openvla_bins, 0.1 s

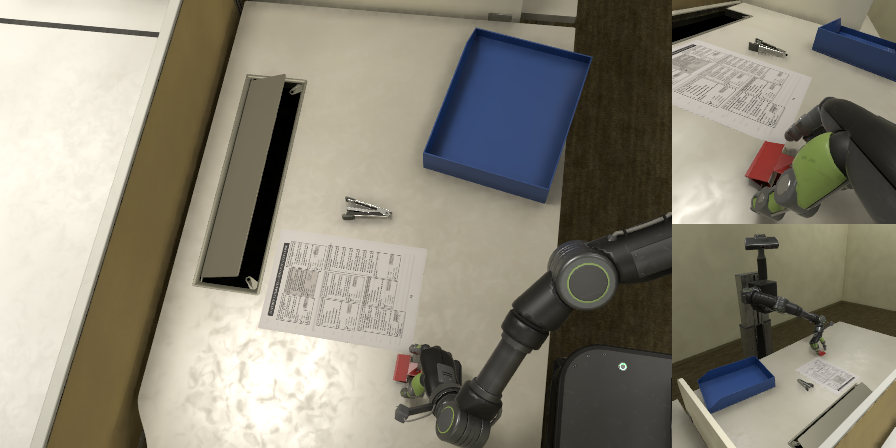R 137 264 1469, -40 26 88, 21 -91 36, 45, tips 16 7 114, 17 88 112, 6 50 71, -12 46 64, -26 44 58. Camera 1492, -10 -39 -91

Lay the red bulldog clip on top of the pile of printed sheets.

127 128 130 128 128 128 123 128 128 128 128 128 128 128 128 128 128 128 128 128 128 127
